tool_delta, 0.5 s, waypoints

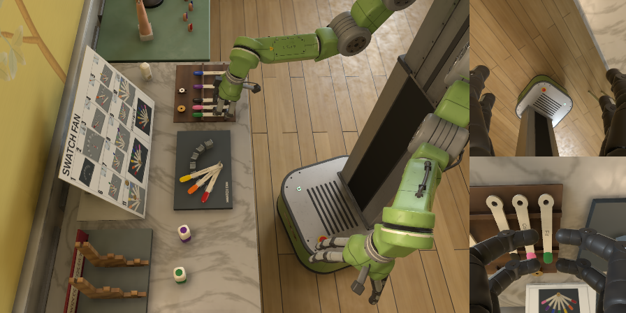R -31 1047 800, -30 95 -1, 3 0 -100, 16, tips 18 -16 130, 18 16 131, -18 16 130, -18 -16 131. L 255 884 234, -16 99 -4, -83 -12 55, 126, tips 18 74 147, 18 -74 147, -18 -74 147, -18 74 147. Base. Camera 1898, 1 86 51, 100 -2 0

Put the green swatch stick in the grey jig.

R507500540500536500500t500500500i500499500m500499500r500501500 L500500500
